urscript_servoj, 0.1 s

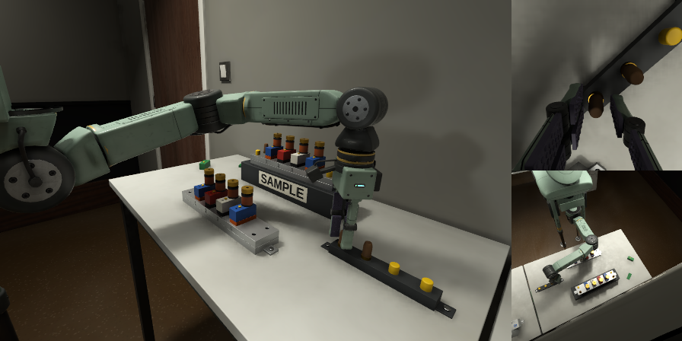R joints -7 103 88 87 77 93 145, 674 -338 898, 0 0 -100, -70 -71 0, 30. Torso joints 615. Base. Camera 249 -551 1175, 63 71 -32, 75 -66 1
servoj([-0.1284, 1.8014, 1.5301, 1.5110, 1.3378, 1.6240, 2.5263])
rq_move(191)
set_torso([0.615])
set_base([0.000, 0.000, 0.0000])

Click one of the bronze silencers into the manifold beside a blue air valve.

servoj([-0.1328, 1.7961, 1.5340, 1.5183, 1.3432, 1.6169, 2.5247])
